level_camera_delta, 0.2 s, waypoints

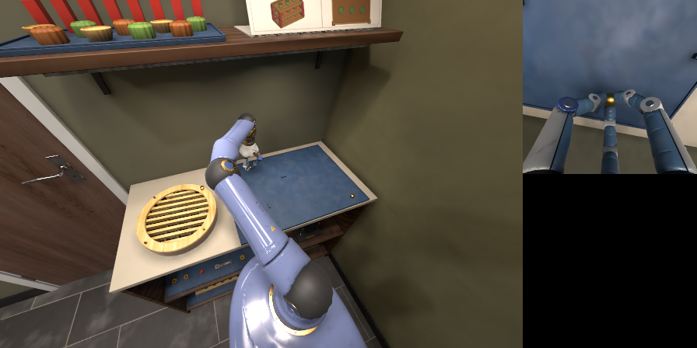R -58 628 648, 0 100 0, -100 0 -9, 12, tips 0 -14 146, 13 7 146, -11 7 146. Base. Camera 1531, 0 73 69, 100 0 0

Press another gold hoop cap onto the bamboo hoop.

R488463473500500500488t500510495i487493493m513493493 B500500500
